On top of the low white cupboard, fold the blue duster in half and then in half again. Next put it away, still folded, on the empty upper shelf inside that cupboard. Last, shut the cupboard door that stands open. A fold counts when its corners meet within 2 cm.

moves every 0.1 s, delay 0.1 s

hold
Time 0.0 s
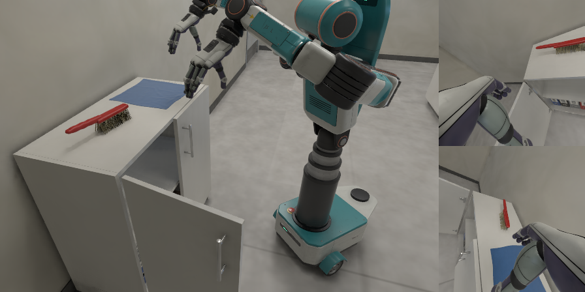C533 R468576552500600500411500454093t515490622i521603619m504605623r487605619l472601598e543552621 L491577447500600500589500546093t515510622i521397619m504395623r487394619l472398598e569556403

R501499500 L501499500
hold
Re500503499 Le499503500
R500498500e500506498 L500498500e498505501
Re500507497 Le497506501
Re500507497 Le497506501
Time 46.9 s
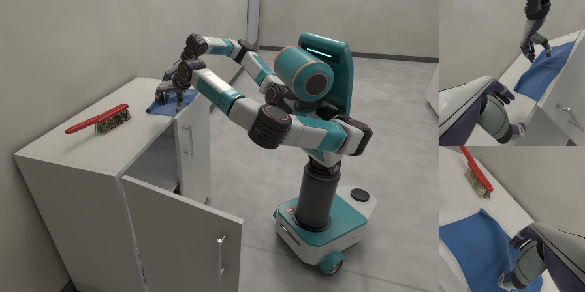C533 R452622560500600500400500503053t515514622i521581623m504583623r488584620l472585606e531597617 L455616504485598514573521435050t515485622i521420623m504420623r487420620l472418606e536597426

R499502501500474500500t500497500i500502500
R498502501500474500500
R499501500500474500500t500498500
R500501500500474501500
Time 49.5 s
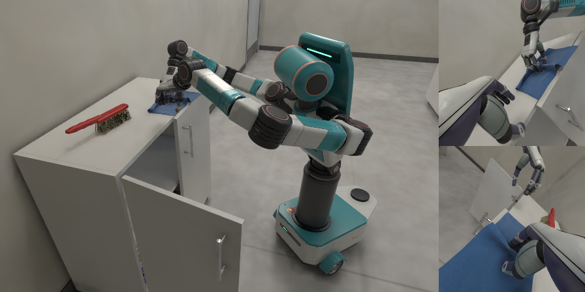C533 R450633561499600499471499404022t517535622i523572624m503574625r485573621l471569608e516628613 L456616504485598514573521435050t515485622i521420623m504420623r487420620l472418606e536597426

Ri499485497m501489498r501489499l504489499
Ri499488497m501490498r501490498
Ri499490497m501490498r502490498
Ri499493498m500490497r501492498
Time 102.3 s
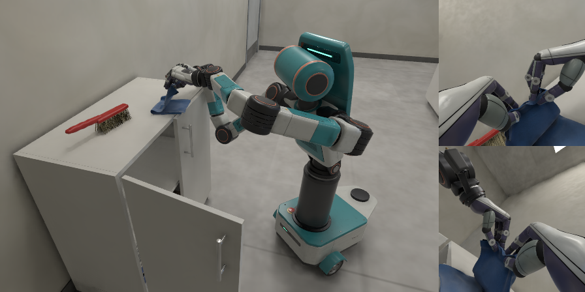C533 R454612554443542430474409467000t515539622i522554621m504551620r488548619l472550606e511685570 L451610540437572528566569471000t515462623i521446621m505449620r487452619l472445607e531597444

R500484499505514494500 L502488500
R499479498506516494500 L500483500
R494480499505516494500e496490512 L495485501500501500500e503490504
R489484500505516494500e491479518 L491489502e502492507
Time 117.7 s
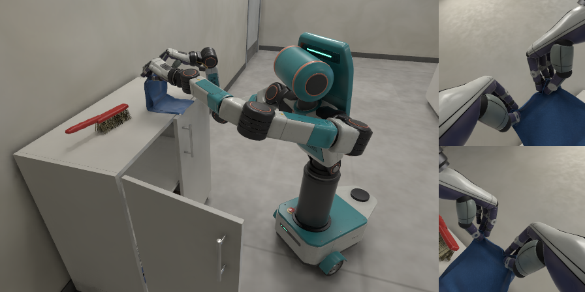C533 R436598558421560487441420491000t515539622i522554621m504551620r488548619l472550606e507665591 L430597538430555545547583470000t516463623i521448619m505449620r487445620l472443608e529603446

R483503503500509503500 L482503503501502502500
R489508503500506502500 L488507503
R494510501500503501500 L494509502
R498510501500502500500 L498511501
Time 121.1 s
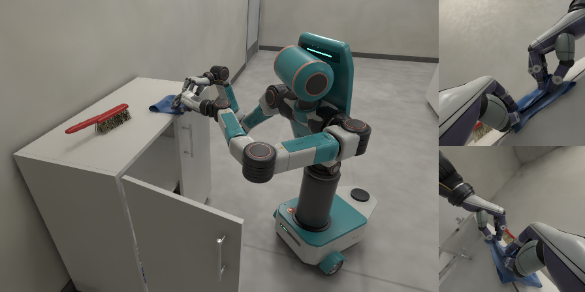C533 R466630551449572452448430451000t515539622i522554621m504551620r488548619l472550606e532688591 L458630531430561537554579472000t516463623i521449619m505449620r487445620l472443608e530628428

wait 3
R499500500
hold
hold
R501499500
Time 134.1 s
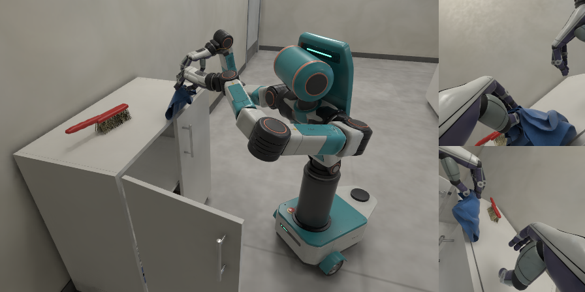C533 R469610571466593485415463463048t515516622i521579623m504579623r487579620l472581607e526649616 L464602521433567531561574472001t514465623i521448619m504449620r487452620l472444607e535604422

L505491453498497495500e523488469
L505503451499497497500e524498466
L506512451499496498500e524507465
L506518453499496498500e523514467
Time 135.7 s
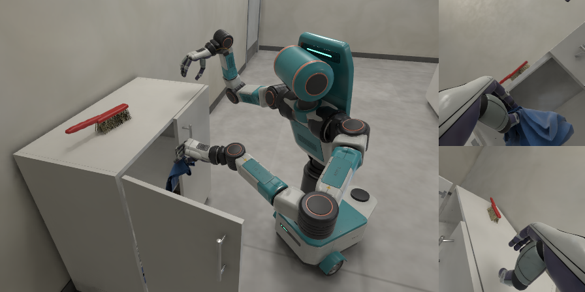C533 R469610571466593484415462463048t515516622i521579623m504579623r487579620l472581607e526649616 L465654467431569523566572479001t514465623i521448619m504449620r487452620l472444607e565642386

L497547494501500503500
L497538495e511534508
L498526496e507520506
L499512498500499501500e503509503
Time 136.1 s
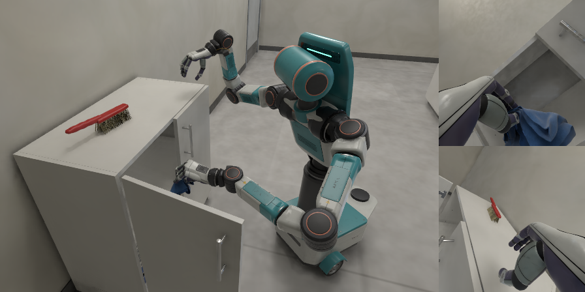C533 R469610571466593485415463463048t515516622i521579623m504579623r487579620l472581607e526649616 L464673465430567523564574479001t514465623i521448619m504449620r487452620l472444607e570659389

Le501503501
hold
hold
hold
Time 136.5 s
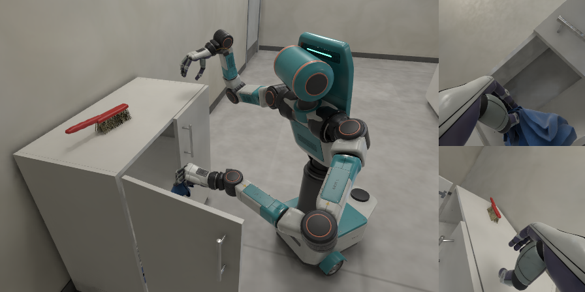C533 R469610571466593485415462463048t515516622i521579623m504579623r487579620l472581607e526649616 L463675464429567523564575480001t514465623i521448619m504449620r487452620l472444607e571662390

hold
hold
hold
hold
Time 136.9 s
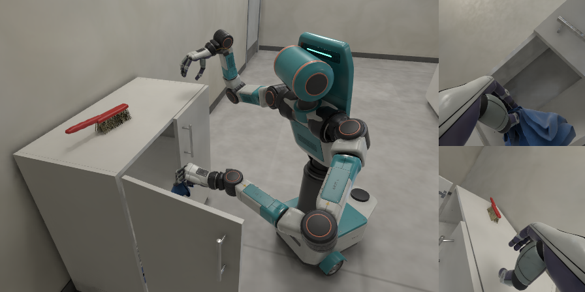C533 R469610571466593485415463463048t515516622i521579623m504579623r487579620l472581607e526649616 L463675464429567523564575480001t514465623i521448619m504449620r487452620l472444607e571662390

hold
hold
hold
hold
hold
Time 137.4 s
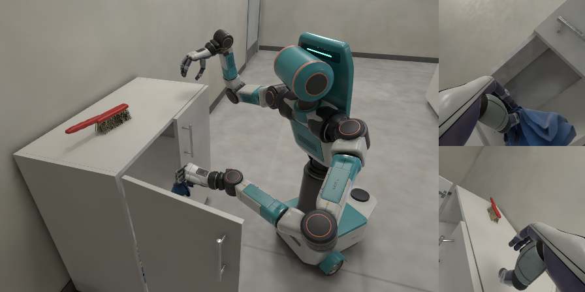C533 R469610571466593485415463463048t515516622i521579623m504579623r487579620l472581607e526649616 L463675464429567523564575480001t514465623i521448619m504449620r487452620l472444607e571662390

hold
hold
hold
hold
L499500501
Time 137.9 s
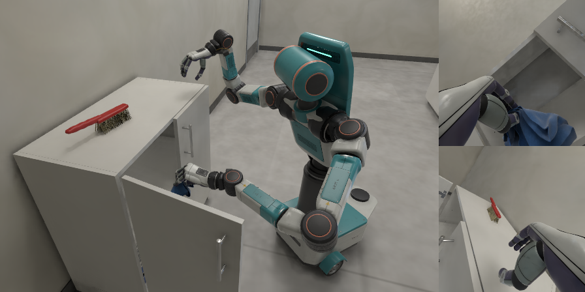C533 R469610571466593485415463463048t515516622i521579623m504579623r487579620l472581607e526649616 L463675464429567523564575480001t514465623i521448619m504449620r487452620l472444607e571662390

L488502504500500501500
L475504508
L467506511501501502500
L464506512501500503500
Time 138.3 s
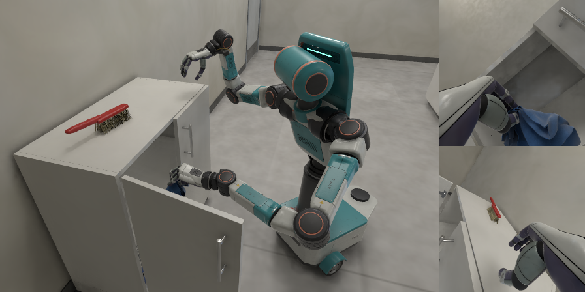C533 R469610571466593485415463463048t515516622i521579623m504579623r487579620l472581607e526649616 L456676467428566523563575480001t514465623i521448619m504449620r487452620l472444607e567663394

L463508512501500503500
L462507512501500503500
L464508511501500503500
L467509511501500503500
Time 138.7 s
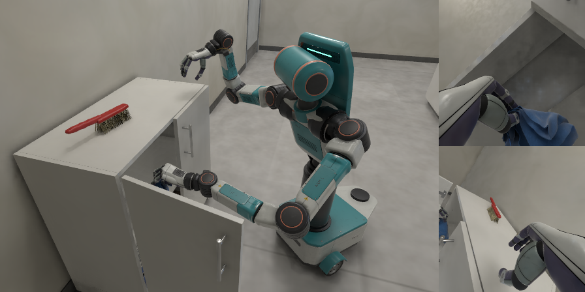C533 R469610571466593485415462463048t515516622i521579623m504579623r487579620l472581607e526649616 L439680472426562525559578481001t514465623i521448619m504449620r487452620l472444607e557669407

L470512510500499503500
L473513509500499503500
L481516506501500503500
L490519503501500503500
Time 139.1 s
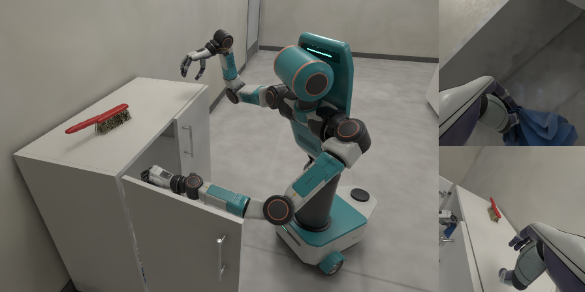C533 R469610571466593485415462463048t515516622i521579623m504579623r487579620l472581607e526649616 L426685477423559525556581482001t514465623i521448619m504449620r487452620l472444607e550675423

L503520499501499503500
L514518496501499504500
L521515493501500504500
L524514492502500504500
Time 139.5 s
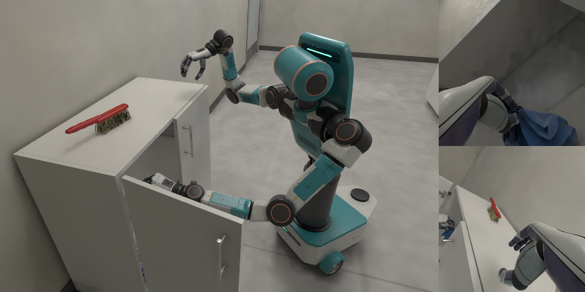C533 R469610571466593485415463463048t515516622i521579623m504579623r487579620l472581607e526649616 L428694476420555526552584483001t514465623i521448619m504449620r487452620l472444607e555686435

L524514491502500505500
L523516492502500505500
L521519493502500506500
L519522493502500506500
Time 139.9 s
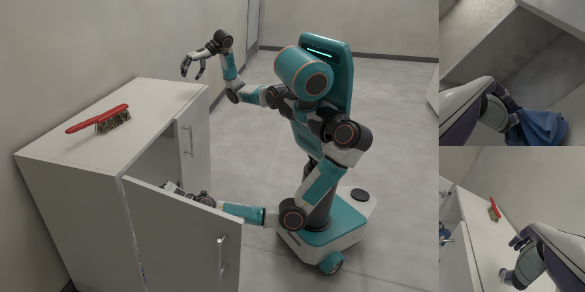C533 R469610571466593485415463463048t515516622i521579623m504579623r487579620l472581607e526649616 L439701472417548527546587485001t514465623i521448619m504449620r487452620l472444607e567696440

L515523494502500506500e514511521
L512522496502500506500e508506515
L509522498502500506500e503502511
L507521498501500505500e499500507
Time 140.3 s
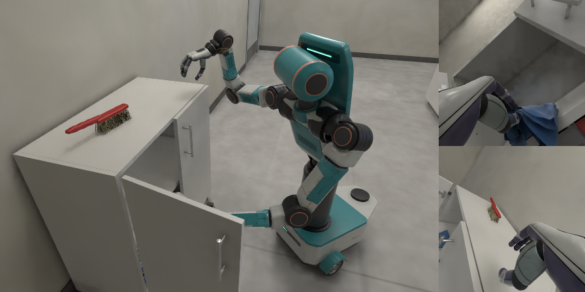C533 R469610571466593485415463463048t515516622i521579623m504579623r487579620l472581607e526649616 L445711470413540529538592488001t514465623i521448619m504449620r487452620l472444607e574702449

L505520498501500504500e497499504
L504518499501500503500e495498502
L502511499e496498500
Le498499500
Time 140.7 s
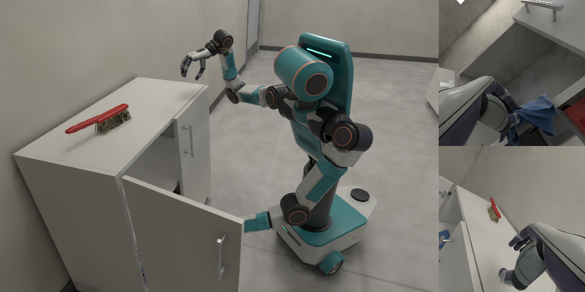C533 R469610571466593485415463463048t515516622i521579623m504579623r487579620l472581607e526649616 L447719469411534529533594489001t514465623i521448619m504449620r487452620l472444607e573702451

hold
hold
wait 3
L499500500
hold
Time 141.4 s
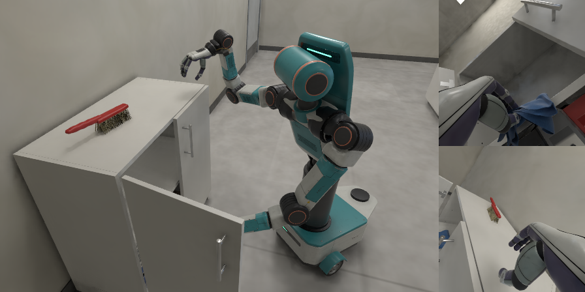C533 R469610571466593485415463463048t515516622i521579623m504579623r487579620l472581607e526649616 L447719469411534529533594489001t514465623i521448619m504449620r487452620l472444607e572701451

L500499500
hold
hold
L497502501
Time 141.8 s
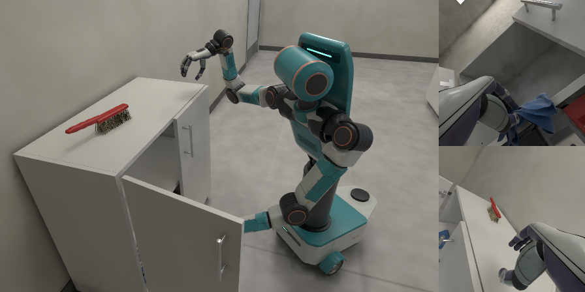C533 R469610571466593485415463463048t515516622i521579623m504579623r487579620l472581607e526649616 L447719469411534529533594489001t514465623i521448619m504449620r487452620l472444607e572701452

L494504502e490494499
L491503503e486492498
L490503503e484491500
L489503504e483490501
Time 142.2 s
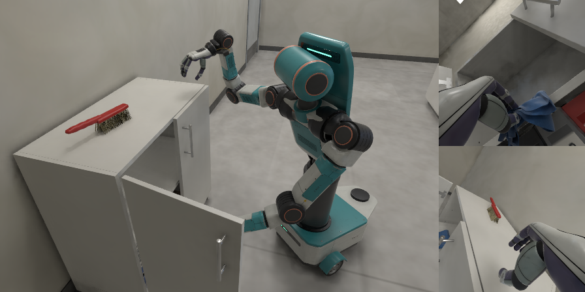C533 R469610571466593485415462463048t515516622i521579623m504579623r487579620l472581607e526649616 L444721470411534529532594489001t514465623i521448619m504449620r487452620l472444607e568699451

L489501503e482489501
L489500503e483489501
L491500503e486490501
Le492494501
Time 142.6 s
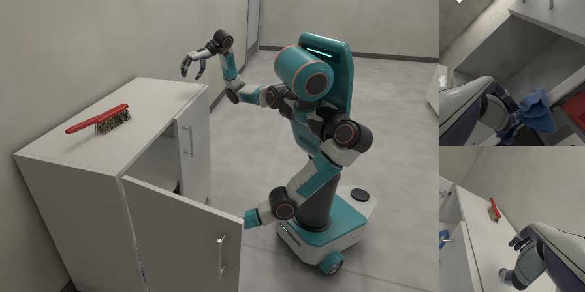C533 R469610571466593485415462463048t515516622i521579623m504579623r487579620l472581607e526649616 L439722471411534529533594489001t514465623i521449619m504449620r487452620l472444607e561694452

hold
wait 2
L499499501
hold
L499493500500499499500
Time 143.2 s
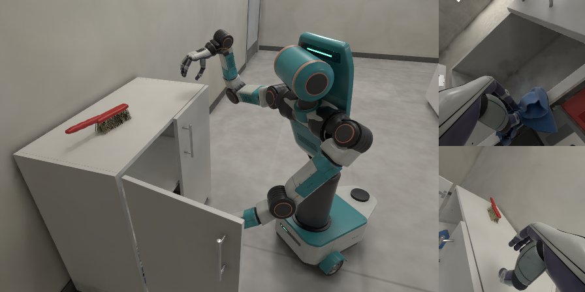C533 R469610571466593485415462463048t515516622i521579623m504579623r487579620l472581607e526649616 L438722471411535529533594489001t514465623i521449619m504449620r487452620l472444607e559692452

L499482500499499498500e516511489
L499472500499500496500e517511480
L499468501499501495500e514506476
L495466504498500495500e505499477
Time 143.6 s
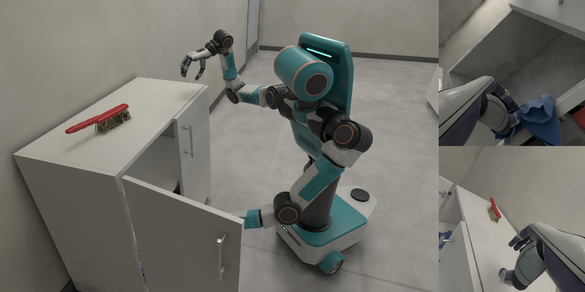C533 R469610571466593485415463463048t515516622i521579623m504579623r487579620l472581607e526649616 L438713471412539528537592488001t514465623i521449619m504449620r487452620l472444607e564696447

L489466505498500494500
L485466506498500493500
L483466507498500494500
L480468507498500494500
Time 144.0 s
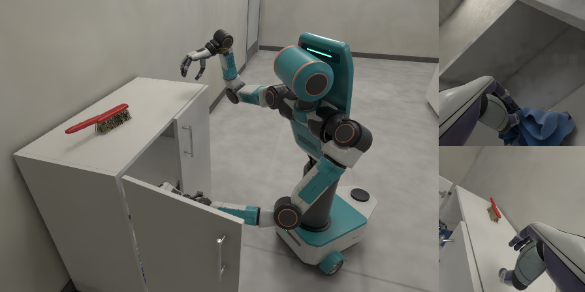C533 R469610571466593485415462463048t515516622i521579623m504579623r487579620l472581607e526649616 L432699474417548527546588485001t514465623i521449619m504449620r487452620l472444607e562693439

L477472508498500494500
L475476509498500495500
L474481509499500496500
L474489509499500497500
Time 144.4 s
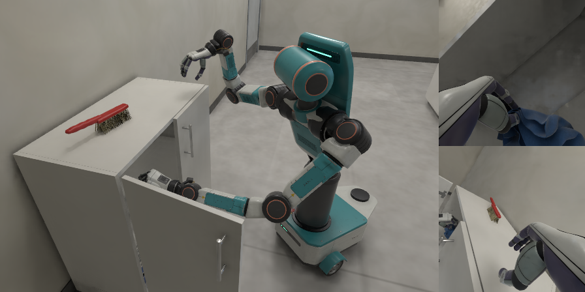C533 R469610571466593485415462463048t515516622i521579623m504579623r487579620l472581607e526649616 L422688477421556525553583483001t514465623i521449619m504449620r487452620l472444607e551683436

L475498508499500498500
L483507506
L496514502500500501500
L508516497501500503500
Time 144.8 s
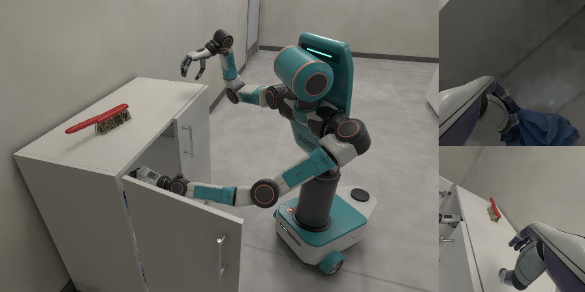C533 R469610572466593485415462463048t515516622i521579623m504579623r487579620l472581607e526649616 L413689480422558525555582482001t514465623i521449619m504449620r487452620l472444607e541673443

L517515494501500504500
L522513492501500504500e522523488
L525512492501500503500e524522485
L526512492501500503500e525521486
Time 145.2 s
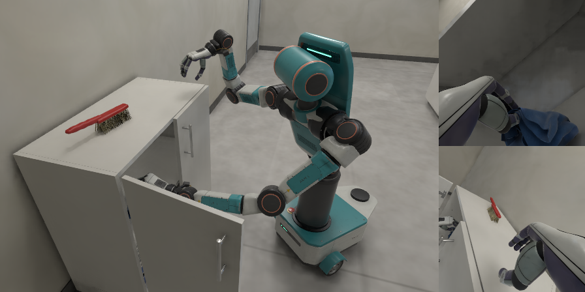C533 R469610571466593485415463463048t515516622i521579623m504579623r487579620l472581607e526649616 L421695478419553526551585484001t514465623i521449619m504449620r487452620l472444607e548681442

L525513492502500504500
L523516492502500505500
L520519493502500506500
L517521494502500506500
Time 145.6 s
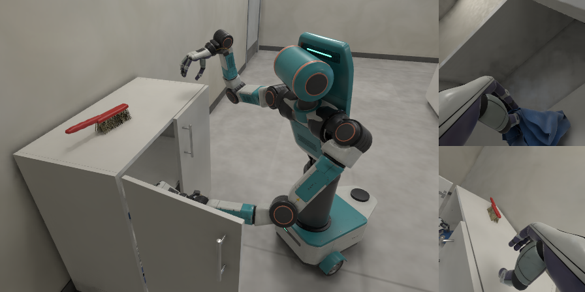C533 R469610571466593485415463463048t515516622i521579623m504579623r487579620l472581607e526649616 L431702474416548527545588486001t514465623i521449619m504449620r487452620l472444607e558690438

L514522494502500506500
L512522496502500506500
L509521497502500506500
L507521498501500505500
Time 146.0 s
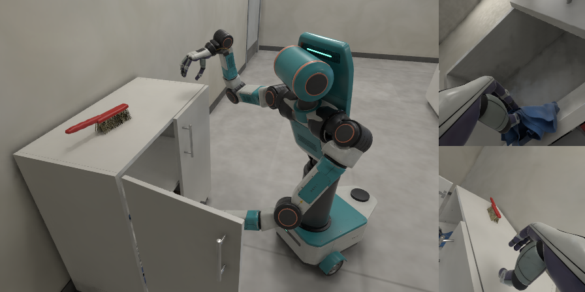C533 R469610571466593485415463463048t515516622i521579623m504579623r487579620l472581607e526649616 L437711472412539528537592489001t514465623i521449619m504449620r487452620l472444607e563694439

L505519499501501504500e492495504
L502516500e489493503
L500514499e489493505
L500510500e492494505
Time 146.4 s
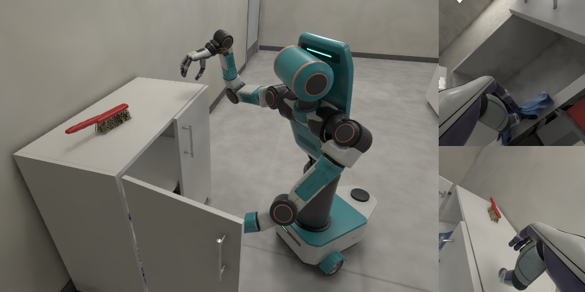C533 R469610571466593485415463463048t515516622i521579623m504579623r487579620l472581607e526649616 L439719471411534529532594490001t514465623i521449619m504449620r487452620l472444607e560692442

Le496497503
hold
hold
L499489499499499498500e508504487
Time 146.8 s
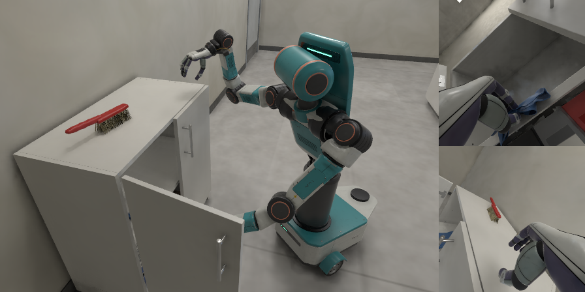C533 R469610571466593485415462463048t515516622i521579623m504579623r487579620l472581607e526649616 L439721471411534529532594490001t514465623i521449619m504449620r487452620l472444607e558691444

L499478497499499496500e514506476
L500473497499500495500
L499472497498501495500
L499472495498500495500
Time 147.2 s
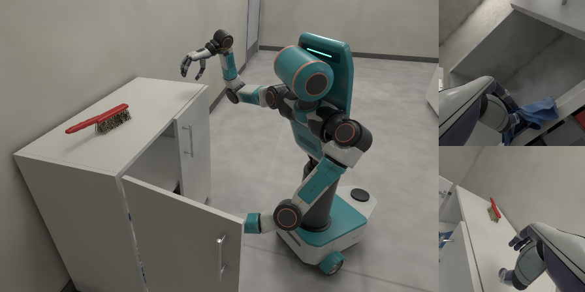C533 R469610571466593485415463463048t515516622i521579623m504579623r487579620l472581607e526649616 L438713470413540528538592488001t514465623i521449619m504449620r487452620l472444607e563692436

L499475493499500496500
L504489493
L508504491501500502500
L509515492501500504500
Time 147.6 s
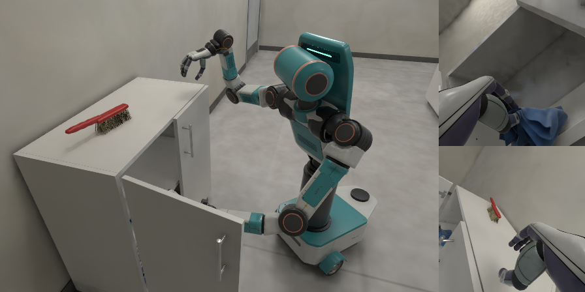C533 R469610571466593485415462463048t515516622i521579623m504579623r487579620l472581607e526649616 L439706467415544528542590487001t514465623i521449619m504449620r487452620l472444607e566692430

L507519493501500505500
L506521496501500505500
L504521498501500504500
L503520499501500504500
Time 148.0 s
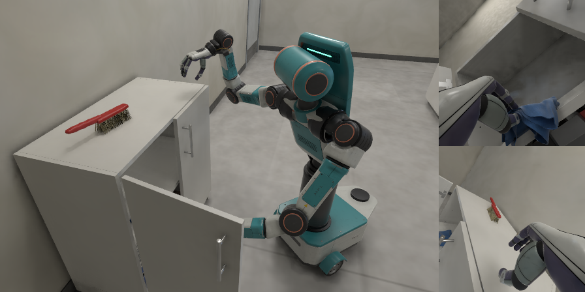C533 R469610571466593485415463463048t515516622i521579623m504579623r487579620l472581607e526649616 L442714464412538528536593488001t514465623i521449619m504449620r487452620l472444607e567693431

L502517499501500503500
L502511499501500502500
hold
hold
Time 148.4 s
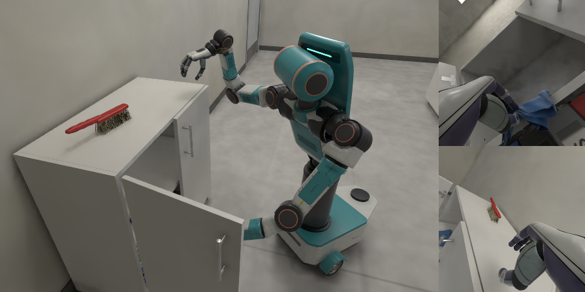C533 R469610571466593485415462463048t515516622i521579623m504579623r487579620l472581607e526649616 L443720464410533529532594490001t514465623i521449619m504449620r487452620l472444607e564693435

hold
hold
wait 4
L497497501498500494500t501499499i500496502m500493503r500497500l500497500
L495495502497500489500t501502498i500486504m500485503r500485500l501494500
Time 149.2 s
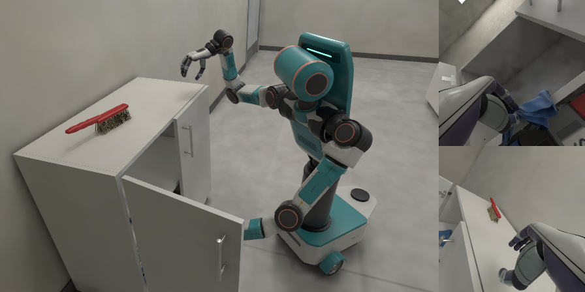C533 R469610571466593485415463463048t515516622i521579623m504579623r487579620l472581607e526649616 L442720464411535529533594489001t514465623i521449619m504449620r487452620l472444607e564693435

L496494502496500487500t501507498i500480504m500481503r500484501l500492500
L497496502496500487500t500510500i500484502m500486501r500485500l500488500
L497496502496500487500t500511500i500489500m500491500r500489499l500487500
L496496502496500487500t500511500i500492499m500492499r500488499l500488499
